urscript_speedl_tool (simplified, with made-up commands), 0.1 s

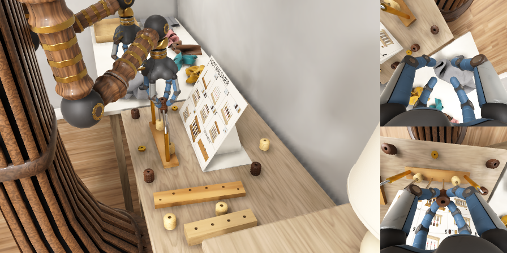R -117 653 1139, 1 100 0, 40 0 91, 32, tips 0 -26 178, 23 0 179, 0 26 178, -27 0 178. L -267 622 1416, 0 100 0, -88 0 -47, 59, tips 0 39 179, 39 0 179, 0 -39 179, -39 0 179. Base. Camera 836, -1 56 83, 100 2 0

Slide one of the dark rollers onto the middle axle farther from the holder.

right: speedl(in_tool([-0.003, 0.004, 0.146, 0.00, 0.00, 0.00]), a=5)
right: rq_move(232)
right: set_thumb([0.000, 0.000, 0.000])
right: set_index([0.000, 0.000, 0.000])
right: set_middle([0.000, 0.000, 0.000])
right: set_ring([0.000, 0.000, 0.000])
left: speedl(in_tool([0.000, 0.000, 0.000, 0.00, 0.00, 0.00]), a=5)
left: rq_move(178)
left: set_thumb([0.000, 0.000, 0.000])
left: set_index([0.000, 0.000, 0.000])
left: set_middle([0.000, 0.000, 0.000])
left: set_ring([0.000, 0.000, 0.000])
set_base([0.000, 0.000, 0.00])
